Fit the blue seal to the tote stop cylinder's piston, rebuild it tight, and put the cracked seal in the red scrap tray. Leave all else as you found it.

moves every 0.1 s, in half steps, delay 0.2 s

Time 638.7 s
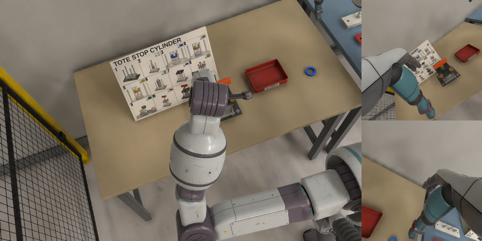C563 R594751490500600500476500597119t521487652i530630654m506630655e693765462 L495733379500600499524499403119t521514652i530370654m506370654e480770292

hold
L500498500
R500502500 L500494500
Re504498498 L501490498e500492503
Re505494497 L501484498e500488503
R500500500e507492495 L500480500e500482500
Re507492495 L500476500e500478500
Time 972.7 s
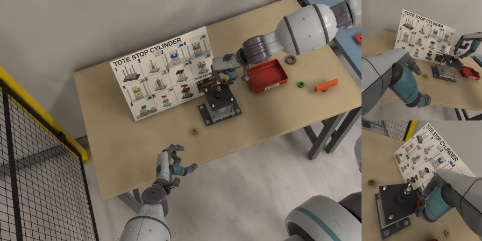C563 R510799442500600500410500544010t522535653i524577655m509556578e643709442 L470804361564564542555499417042t521485653i521399654m508446593e449714218

hold
hold
Rt501509498i501492498 L502496516t500498500i500502500
Rt500503499i500497499 L505492530t500494500i500505500
R498502499t500499500i500500499 L508492538i500505500
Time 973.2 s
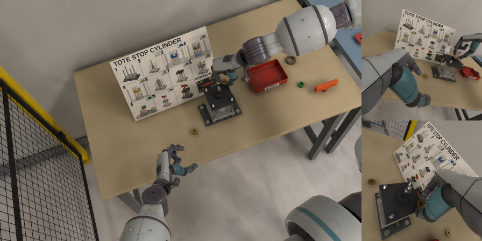C563 R510800442500600500410500544010t522535653i524576655m509556578e643710442 L470804362564564542555499417042t521485653i521399654m508446593e449714219

Ri500501500 L508490538i500505500
Rt500499500 L508490536t500496500i501505500
Ri500501500 L511486550i501505500
R500498500t501497500i500503500 L517482572t500497500i500505500
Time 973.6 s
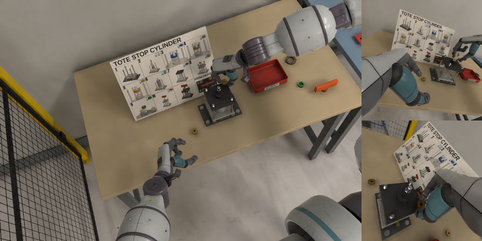C563 R510800442500600500410500544013t521533653i524578655m509556578e643710442 L472802371564564542555499416033t521479653i521406654m509446593e446711227

R498500495t501494500i499508500m500499504 L521480589t500497500i500504500
R493502482t500492500i498511500m500498508 L522478596t500496500i500504500
R496504468t499490500i498511500m500499510 L522476596t500496500i500504500
R511504463t500490500i499511500m500500509e506498501 L523476594t500496500i500504500e487492592
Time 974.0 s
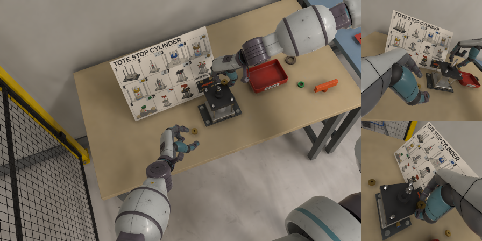C563 R509800441500600500410500544020t522529653i523584655m509555581e642710442 L475798386565564541555499416027t521476653i522410655m509446593e441708245

R526504479t500489500i500511500m500500506e522496500 L524478593t500496500i500504500
R534502506t500489500i500511500e532498501 L524478591t500496500i500504500
R539500525t500489500i500511500m500500502e541498500 L529484586t500496500i500504500
R543502527t500492500e544498499 L536496578t500496500i501504500
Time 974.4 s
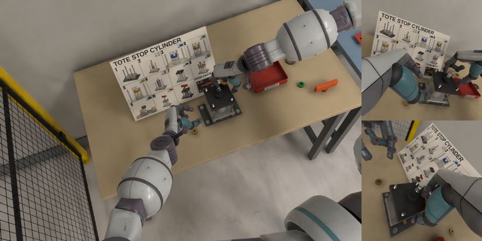C563 R512801435500600500410500544039t522516653i522598655m509554591e645710442 L480793406565564541555499416020t521471653i523415655m509446593e440705266

R548500516t500496500i500504500e546496498 L547506563t500496500i501505500
R555502499t500499500i499499500 L551516548t500496500
R545500482 L548524531t500496500i500504500
R522500464i501493500 L537528520t500496500i500504500
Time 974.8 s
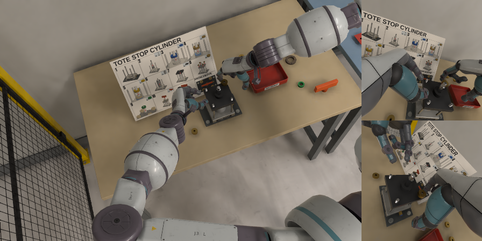C563 R523801440500600500410500544056t521507653i520614654m509554593e656709442 L490794423565564541555499416012t522466653i524421655m509446593e440708281

R495500456i502493500 L520532509t500496500i500504500
R474500459 L506532502t500496500i501504500
R460500472i502501500e460494502 L496526498t500496500i501504500
R452502490i502505501 L496518500t499495500i500504500
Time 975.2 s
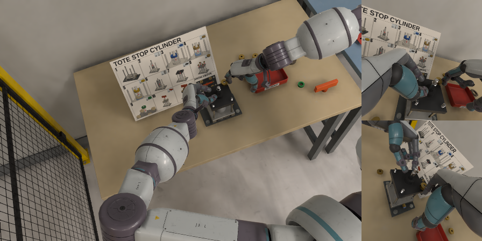C563 R526801434500600500411500545051t521507653i520603654m509554593e657711442 L496800426564564542555499416006t522461653i524425655m509446593e440716285

R460502513i501507501 L497516501t499495500i500504500
R481504533i500508500 L500518500t498495500i500505500
R506502542i499503500 L502516501t497495499i501505500
R524500541i498502499e529494499 L502516501t496494499i501505500
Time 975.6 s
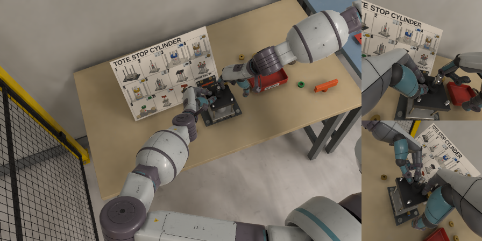C563 R517801433501600500410501544052t522507653i524607655m509554593e649710442 L495803426565564542555499417000t525457654i524430655m509446593e440718285

R538500529e536492498 Lt496494499
R547502511i497491500
R540502487i498488501 Lt495498499
R519502467i501487501 Lt495494498i500506498m500500499
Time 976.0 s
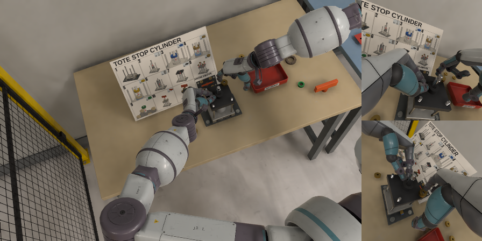C563 R524801440500600500410500544057t521507653i520617653m509554593e656709442 L494803426565563542555499417000t526454654i525434655m509446593e440719284

R494502458i502491501 Lt496490497i501511497m500500496
R474502465i501498501 Lt497488496i502513496
R461502479i501502500e460496502 Lm500500496
R456500496i500506500e452492501 Lt496489497i501508497m500500496
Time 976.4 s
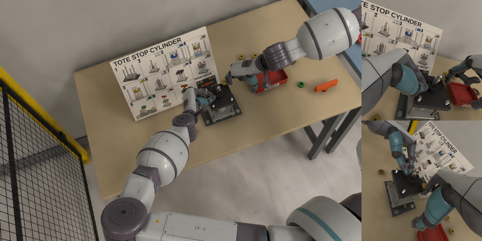C563 R524801432500600500410500544050t522507653i521602655m509554593e656711442 L495803426565564542555499416000t526452653i525437655m509446590e440719285

R464500517i500506500 Lt496488496i501510496m500500496
R482502536i499507500 Lt496487496i502511496m500500496
R504502543 Lm500500496
R525502543i498504499 Lm500500496
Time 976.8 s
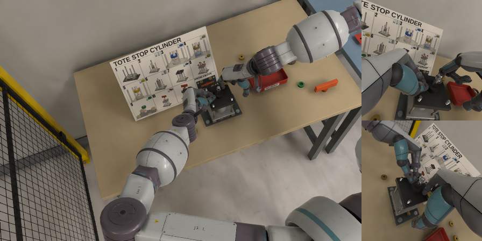C563 R517800433500600500410501544052t522508653i522606655m509554593e649710442 L495803426565563542555499416000t526452654i525437655m509446585e440719285

R539502530i498498499 Lm500500496
R549502512i498493500e549494497 Lm500499497
R540502489i500489501e534494497
R519502467i501489501 Lm500499499
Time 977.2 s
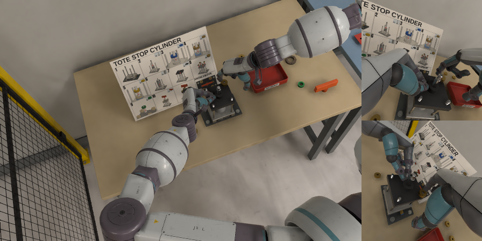C563 R524800440500600500410500544057t521508653i520617653m509554593e656710442 L495803426565563542555499416000t527452654i526437655m509445580e440719284

R494504458i502492501
R474504463
R462504477i501501501
R456502496i501503500e458498502
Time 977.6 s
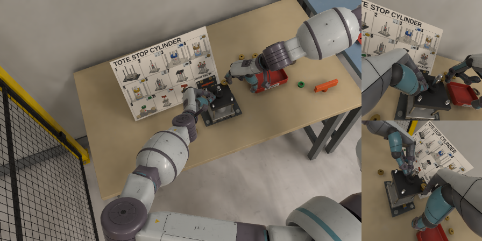C563 R524800432500600500410500545050t521507653i521602655m509554593e656710442 L495803426565564542555499416000t527451653i526436655m509444579e440719285

R464502519i500506500e465492500
R483502540i500506500
R507504544i499505500
R528502542i498504499
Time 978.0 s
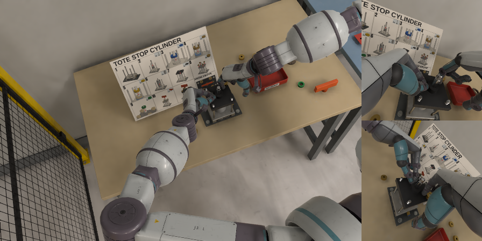C563 R517800434501600500410501544052t522508653i523606655m509554593e649710442 L495803426565563542555499416000t527451653i526436655m509444579e440719285

R543504527i497498499
R551504509i498493500
R541502485i499490501e538496497
R516502463i501490501e513496499
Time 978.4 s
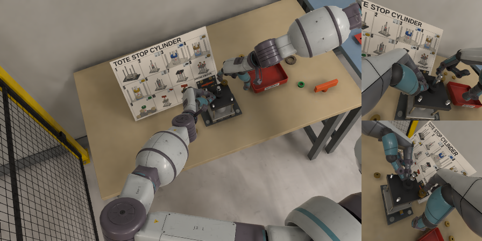C563 R522800440500600500410500544057t521508653i520616653m509554593e657710442 L495803426565563542555499416000t527452654i526437655m509444579e440719284

R489502459i501494501e488498502
R472506464e472504503
R460504483i501501500e462502503
R453504497i501504500e454500502
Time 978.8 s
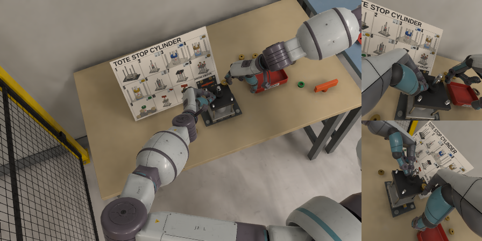C563 R525800433500600500410500545051t521507653i521604655m509554593e656710442 L495803426565564542555499416000t526451653i526436655m509444579e440719285

R464502519i501508500e465496500
R487502540i500508500
R512502544
R528502540i498503500
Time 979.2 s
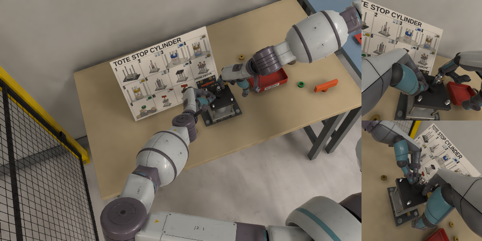C563 R517801434501600500410501544052t522508653i523607655m509554593e649710442 L495803426565563542555499416000t527451653i526436655m509444579e440719285

R541502526i497497500
R551502509i498492500
R541502485i499489501e538494497
R516502463i501489501
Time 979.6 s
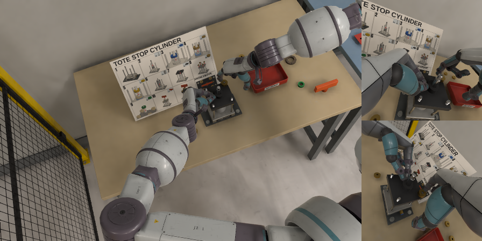C563 R522800440500600500410500544057t521508653i520616654m509554593e657710442 L495803426565563542555499416000t527452654i526436655m509444579e440719284

R489502459i501495500
R474506465
R461504484i501503500
R454502500
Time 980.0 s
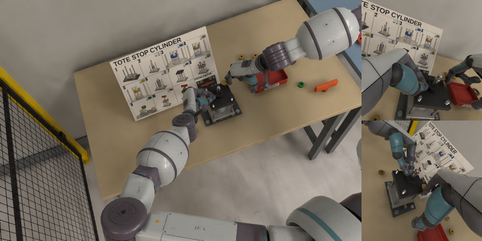C563 R525800433500600500410500544051t521507653i521603654m509554593e656710442 L495803426565564542555499416000t526451653i526436655m509444579e440719285

R464500519i500507500e467494501
R485502539i499507500e489492500
R510502543i499503500e513496499
R528502542e533498499
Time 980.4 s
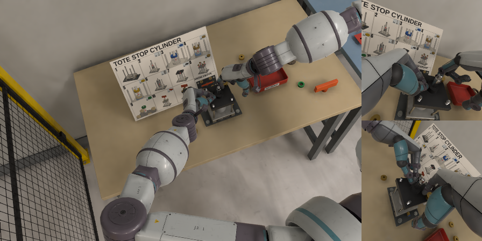C563 R517800433500600500410501544052t522508653i522607655m509554593e649710442 L495803426565563542555499416000t527451653i526436655m509444579e440719285

R542504524e542502498
R551504507i499493500e549500497
R541504485i500489501
R516502463i501489501
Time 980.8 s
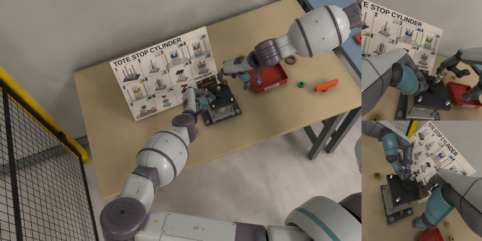C563 R522800440500600500410500544058t521508653i520618654m509554593e656709442 L495803426565563542555499416000t527451654i526436655m509444579e440719284

R490504457i501494501
R472504464i501498500
R460504483i501502500
R449500498i501504500e449496502
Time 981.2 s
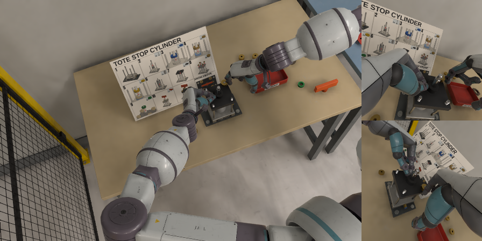C563 R524800432500600500410500544051t522507653i521603655m509554593e656711442 L495803426565564542555499416000t527451653i526436655m509444579e440719285

R456498505i500507500e454490500
R476500505
Ri500501500
hold
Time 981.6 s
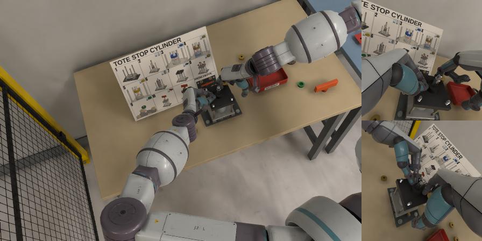C563 R516800431501600500410501544053t522508653i522608655m509554593e647710442 L495803426565563542555499416000t527451653i526436655m509444579e440719285

hold
hold
hold
R498504504
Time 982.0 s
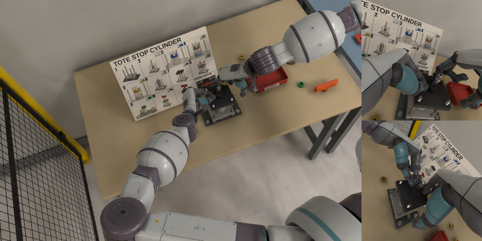C563 R516800431500600500410500544053t522508653i522608655m509554593e647710442 L495803426565564542555499417000t527451653i526436655m509444579e440719285

hold
hold
hold
R505502528
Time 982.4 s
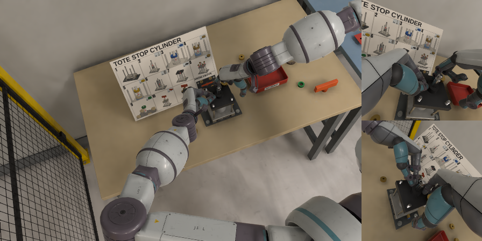C563 R516800431500600500410500544053t522508653i522608655m509554593e647710442 L495803426565564542555499416000t527451653i526436655m509444579e440719284

R515504552
R526504550
R537504535i498498500
R546504515i498494500e545494497
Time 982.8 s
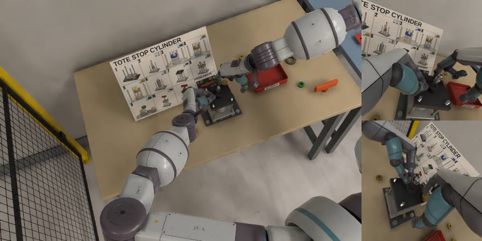C563 R519801439500600500410500544055t522508653i522614654m509554593e651710442 L495803426565563542555499417000t527451653i526436655m509444579e440719284

R546502494i499492500
R525500472i500494500
R500504459
R477504462i501501500 Lt496488496
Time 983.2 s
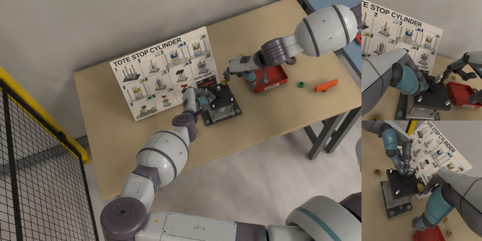C563 R527800436500600500410500544052t521507653i520606654m509554593e659710441 L495803426565564542555499417000t527451653i526436655m509444579e440719285

R463502474
R453502493i501506500e449498502
R451502512i500508500e452494501
R468502534i499509500e476496501
